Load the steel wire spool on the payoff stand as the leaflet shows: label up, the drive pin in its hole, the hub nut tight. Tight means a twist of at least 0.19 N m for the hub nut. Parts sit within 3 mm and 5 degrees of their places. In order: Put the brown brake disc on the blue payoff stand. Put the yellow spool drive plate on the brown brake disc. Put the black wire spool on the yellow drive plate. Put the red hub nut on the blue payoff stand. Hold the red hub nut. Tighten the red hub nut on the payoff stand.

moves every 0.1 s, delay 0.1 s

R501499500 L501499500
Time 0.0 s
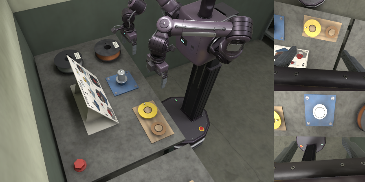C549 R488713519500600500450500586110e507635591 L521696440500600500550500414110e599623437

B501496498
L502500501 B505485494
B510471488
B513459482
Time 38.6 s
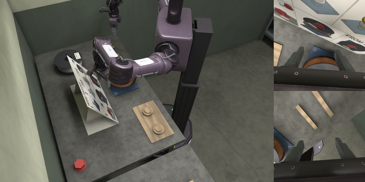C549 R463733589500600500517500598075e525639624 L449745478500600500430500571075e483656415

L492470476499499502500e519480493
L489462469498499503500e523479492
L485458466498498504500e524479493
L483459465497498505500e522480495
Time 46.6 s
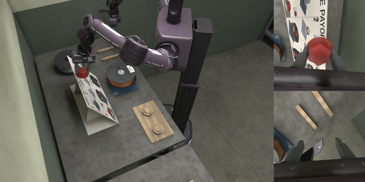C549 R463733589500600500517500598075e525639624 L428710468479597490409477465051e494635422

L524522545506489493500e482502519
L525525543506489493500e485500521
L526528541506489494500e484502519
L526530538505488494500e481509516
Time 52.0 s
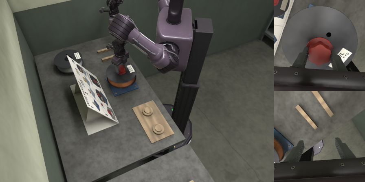C549 R463733589500600500517500598075e525639624 L474753513500600500580500560051e483632457

L500501500500554500500
L500501500500555500500e501499505
L501501500500555500500
L501501500500554500500e497503501
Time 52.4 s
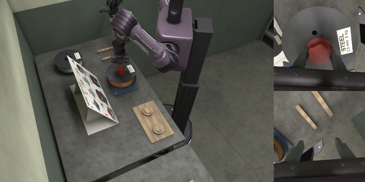C549 R463733589500600500517500598075e525639624 L474753513500600500599500483051e486629459

L501501500500554500500
L501501500500554500500e497503501
L501501500500554500500
L501501500500554500500
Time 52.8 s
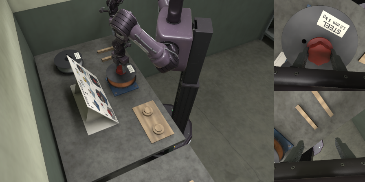C549 R463733589500600500517500598075e525639624 L474753513500600500547500412051e485629459

L501501500500554500500
L501501500500551500500
L501501500500532500500
hold
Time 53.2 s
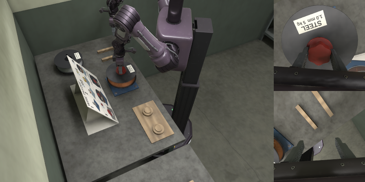C549 R463733589500600500517500598075e525639624 L474753513500600500491500400051e489626463

L502501500500502500500
hold
L502501500500501500515
hold
hold
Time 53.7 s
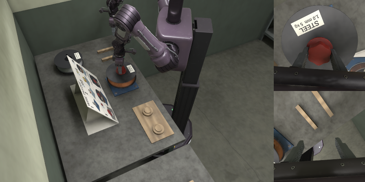C549 R463733589500600500517500598075e525639624 L474753513500600500490500401052e489626463

hold
L501500499
hold
L500499498500496500500
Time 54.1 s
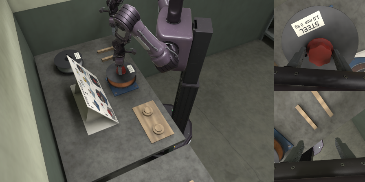C549 R463733589500600500518500598075e525639624 L474753513500600500490500400066e489626463

L501500499500477500500
L501500499500458500500
L501500499500449500500e490509492
L501499499500448500500
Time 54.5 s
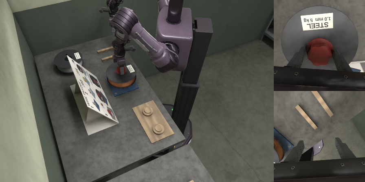C549 R463733589500600500517500598075e525639624 L474753513500600500551500414066e486629460

L501499499500448500500
L501500499500447501500
L501500498500447501500e491510493
L501500499500447500500
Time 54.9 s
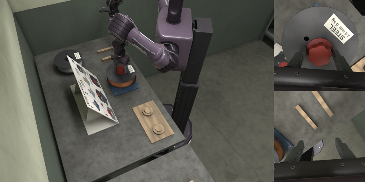C549 R463733589500600500517500598075e525639624 L474753513500600500595500468066e481633456

L501500499500448500500
L501500499500448500500e492510493
L501499499500447500500
L501499499500447500500
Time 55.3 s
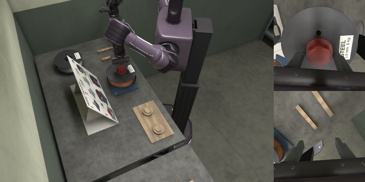C549 R463733589500600500517500598075e525639624 L474753513501600500584500555066e478638453

L501500499500447500500e492511494
L501500499500448500500
L501499499500448501500
L501500499500447501500e494510496
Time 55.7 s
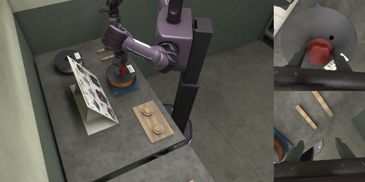C549 R463733589500600500517500598075e525639624 L474753513500600500529500596066e474643449

L501500499500447500500
L501499499500447500500
L501499499500448500500e495511496
L501500499500448500500
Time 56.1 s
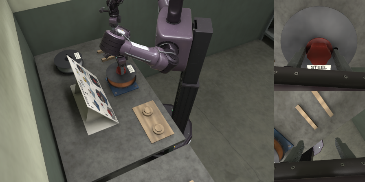C549 R463733589500600500517500598075e525639624 L474753513500600500443500582066e472647447

L501500499500447500500e495510497
L501499499500447500500
L501500499500448500500
L501500499500448500500e496510498
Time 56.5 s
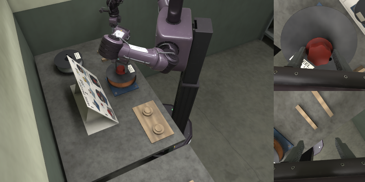C549 R463733589500600500517500598075e525639624 L474753513500600500401500515066e470652445

L501500499500447500500
L501499499500451500500
L501499499500470500500
L501500499500490500500
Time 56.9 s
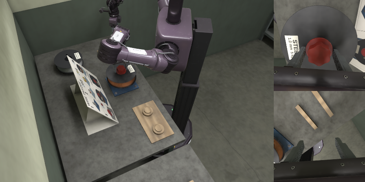C549 R463733589500600500517500598075e525639624 L474753513500600500409500459066e468656444

L501500499
L501500499500500500460
L501499499500500500460
L501499499500500500460
hold
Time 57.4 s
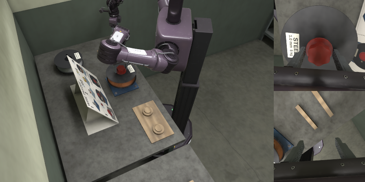C549 R463733589500600500517500598075e525639624 L474753513500600500409500459056e468656445

L501500499500500500460
L501500499500500500460
L501500499500500500490
L501500499500500500490
L501500499500500500490
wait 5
L501500499500522500500e502493502
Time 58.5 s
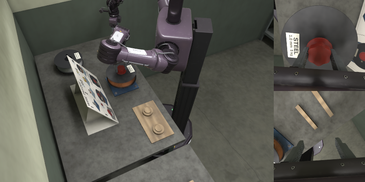C549 R463733589500600500517500598075e525639624 L474753513500600500409500459051e468656445

L501500499500545500500
L501500499500552500500
L501500499501552500500e504490503
L501500499501552500500
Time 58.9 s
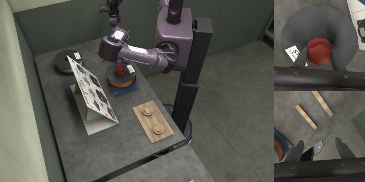C549 R463733589500600500517500598075e525639624 L474753513500600500408500540051e470652446

L501499499500553500500
L501499499500553500500e505491504
L501499499501552500500
L501499499500552500500e505489505
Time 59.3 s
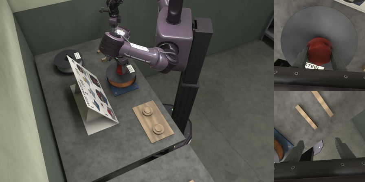C549 R463733589500600500517500598075e525639624 L474753513500600500456500590051e472647447

L500499499500552500500
L500499500500553500500
L500499500500553500500e506489506
L500499500500552500500
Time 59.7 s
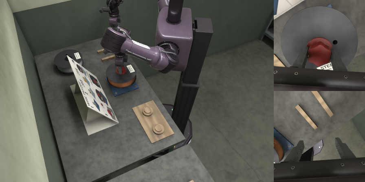C549 R463733589500600500517500598075e525639624 L474753513500600500543500590051e475643450

L500499500500552500500
L500499500500553500500e507489508
L501499500500553500500
L501499500500552500500
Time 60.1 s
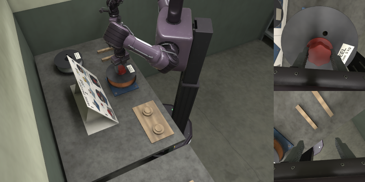C549 R463733589500600500517500598075e525639624 L474753513500600500595500532051e478638453

L501499500500552500500e508489509
L501499500500552500500
L501499500500553500500
L501499500500553500500
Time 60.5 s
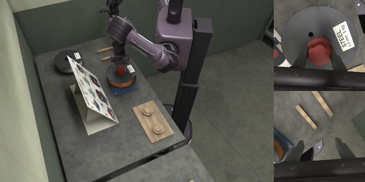C549 R463733589500600500517500598075e525639624 L474753513500600500593500463051e481633456

L501499500500552500500e510489512
L501499500500552500500
L501498500500553500500
L501498500500553500500
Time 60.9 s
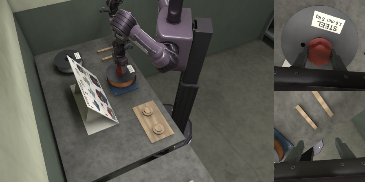C549 R463733589500600500517500598075e525639624 L474754513500600500538500408051e486629460

L501498500500549500500
L501498500500530500500
L501498500500510500500
hold
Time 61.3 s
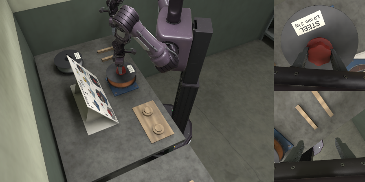C549 R463733589500600500517500598075e525639624 L474754513500600500492500400051e488627462

hold
L501498500500500500515
hold
hold
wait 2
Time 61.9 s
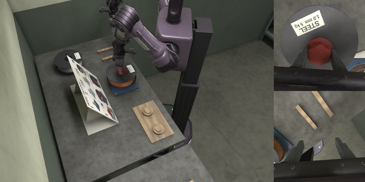C549 R463733589500600500517500598075e525639624 L474753513500600500492500400066e488627462

hold
L501500498500496500500
L501500498500477500500e497503498
L501500498500457500500
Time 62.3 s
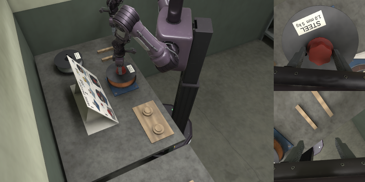C549 R463733589500600500518500598075e525639624 L474753513500600500507500400066e488627462

L501500498500449500500
L501499499500448500500
L501500499500447500500
L501500499500447501500e491509494
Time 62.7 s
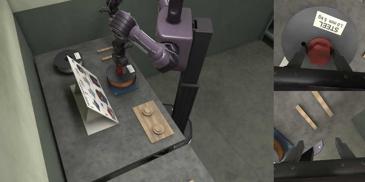C549 R463733589500600500517500598075e525639624 L474753513500600500576500435066e483632457

L501499499500448501500
L502499499500448500500
L501500499500447500500
L500500499500447500500e492511494
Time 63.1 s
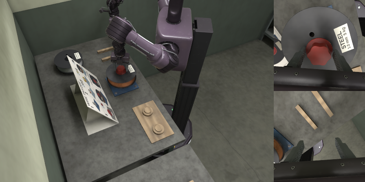C549 R463733589500600500517500598075e525639624 L474753513500600500598500519066e479636454

L501500499500447500500
L501499499500448500500
L501499499500448500500e493510494
L501500499500447500500
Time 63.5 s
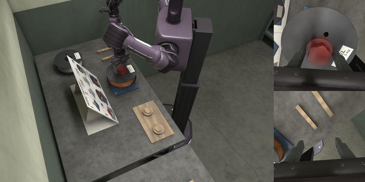C549 R463733589500600500517500598075e525639624 L474753513501600500554500584066e476641451

L501500499500447500500
L501500499500448500500e494510495
L501499499500448501500
L501499499500447501500
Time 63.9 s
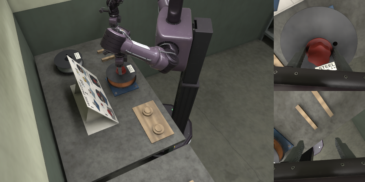C549 R463733589500600500517500598075e525639624 L474753513500600500477500597066e473645448

L502500499500447500500e494511496
L501500499500447500500
L501499499500448500500
L501499499500448500500e496509497
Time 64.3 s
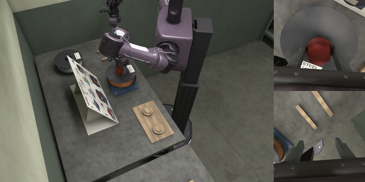C549 R463733589500600500517500598075e525639624 L474753513500600500414500551066e470651446

L501500499500447500500
L501500499500447500500
L501499499500448500500e496509497
L501500499500451500500
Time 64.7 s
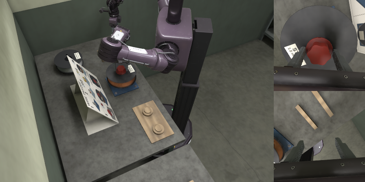C549 R463733589500600500517500598075e525639624 L474753513500600500402500483066e469655445

L501500499500470500500
L501500499500490500500
L501499499
L501499499500500500460
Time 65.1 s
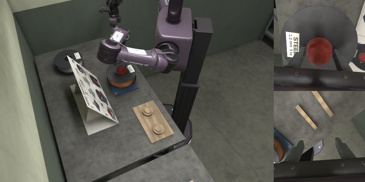C549 R463733589500600500517500598075e525639624 L474753513500600500410500457066e468656445

L501499499500500500460
L501499499501500500460
L501500499501500500460
L501500499500500500460
L501500499500500500490
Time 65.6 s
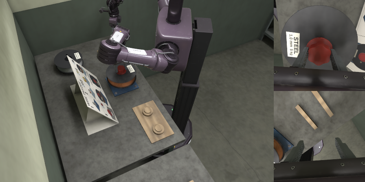C549 R463733589500600500517500598075e525639624 L474753513500600500410500457051e468656444

L501500499500500500490
L501500499500500500490
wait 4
L501500499500523500500e502494503
L501500499500545500500
